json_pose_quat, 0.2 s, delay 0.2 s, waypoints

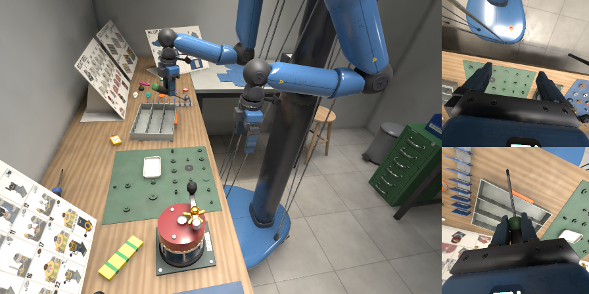R 380 -222 165, 0 0 -100, -49 87 0, 26. L 159 199 193, 0 0 -100, 0 100 0, 94. Base. Camera 408 793 645, -22 -76 -61, -97 21 9
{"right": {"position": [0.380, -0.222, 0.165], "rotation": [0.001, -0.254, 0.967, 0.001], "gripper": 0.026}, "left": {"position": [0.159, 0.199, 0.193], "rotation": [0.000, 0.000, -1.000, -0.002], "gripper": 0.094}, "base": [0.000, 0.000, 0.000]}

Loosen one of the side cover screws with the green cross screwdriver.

{"right": {"position": [0.380, -0.219, 0.166], "rotation": [-0.002, -0.247, 0.969, -0.002], "gripper": 0.000}, "left": {"position": [0.159, 0.202, 0.192], "rotation": [0.000, 0.000, -1.000, 0.000]}, "base": [0.000, 0.063, 0.000]}
